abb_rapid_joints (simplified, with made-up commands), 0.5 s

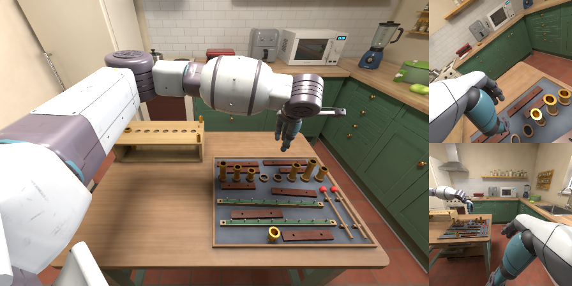R joints 13 57 64 111 116 -101 3, 401 -551 1152, -7 55 -83, 92 35 15, 119, tips 21 -13 152, 30 130 154, 6 130 155. L joints 123 46 -95 110 55 -91 97, 767 195 984, -1 0 -100, -85 -53 1, 44, tips 22 -25 153, 34 -90 154, 9 -91 155. Torso joints 412. Base. Head 40 38. Camera 210 56 1376, 60 51 -61, 65 -76 0
T_ROB_R: MoveAbsJ [13.0,57.4,63.6,111.4,115.8,-101.4,2.8], v10, fine, tool0;
T_ROB_R: g_MoveTo 119.0;
T_ROB_R: Set_thumb [21.3,-13.5,151.9];
T_ROB_R: Set_index [29.9,129.6,153.6];
T_ROB_R: Set_middle [5.8,130.3,154.5];
T_ROB_L: MoveAbsJ [122.9,46.2,-95.4,110.4,55.0,-91.0,97.0], v10, fine, tool0;
T_ROB_L: g_MoveTo 44.5;
T_ROB_L: Set_thumb [21.8,-25.4,153.0];
T_ROB_L: Set_index [33.8,-90.0,154.4];
T_ROB_L: Set_middle [9.4,-90.6,154.7];
Set_torso [412.1];
Set_base [0.0,0.0,0.0];
Set_head [40.4,37.9];

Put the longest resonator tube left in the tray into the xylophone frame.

T_ROB_R: MoveAbsJ [13.1,57.6,63.8,111.4,116.0,-101.3,3.0], v10, fine, tool0;
T_ROB_R: Set_thumb [21.3,-13.4,152.0];
T_ROB_R: Set_index [30.0,129.5,153.6];
T_ROB_R: Set_middle [5.7,130.2,154.5];
T_ROB_L: MoveAbsJ [121.3,32.4,-96.0,99.2,54.3,-91.1,100.2], v300, fine, tool0;
T_ROB_L: g_MoveTo 44.7;
T_ROB_L: Set_thumb [21.8,-25.5,153.0];
T_ROB_L: Set_middle [9.3,-91.3,154.1];
Set_torso [409.9];
Set_base [0.1,0.0,0.0];
